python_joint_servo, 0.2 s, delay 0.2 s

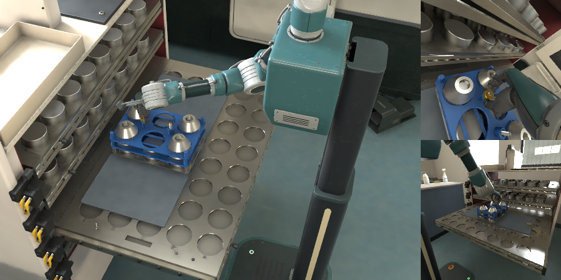R joints 22 17 -40 86 -13 -92 89, 547 -156 143, 5 -3 -100, 59 -81 5, 20, tips 15 29 124, 24 64 125, 6 64 124, -10 43 56, -22 42 51. Torso joints 813. Base. Camera -23 999 1394, 19 -66 -73, -96 -29 1
arm.servo_j([0.392, 0.305, -0.697, 1.507, -0.226, -1.604, 1.546])
arm.gripper.move(0.020)
arm.move_thumb(0.015, 0.029, 0.124)
arm.move_index(0.024, 0.064, 0.125)
arm.move_middle(0.006, 0.064, 0.124)
arm.move_ring(-0.010, 0.043, 0.056)
arm.move_little(-0.022, 0.042, 0.051)
torso.move(0.813)
base.move(0.000, 0.000, 0.000)

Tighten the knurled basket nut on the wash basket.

arm.servo_j([0.457, 0.161, -0.626, 1.333, -0.307, -1.801, 1.769])
arm.gripper.move(0.023)
arm.move_thumb(0.015, 0.027, 0.124)
arm.move_index(0.024, 0.066, 0.125)
arm.move_middle(0.007, 0.065, 0.124)
arm.move_ring(-0.010, 0.043, 0.055)
arm.move_little(-0.021, 0.042, 0.051)
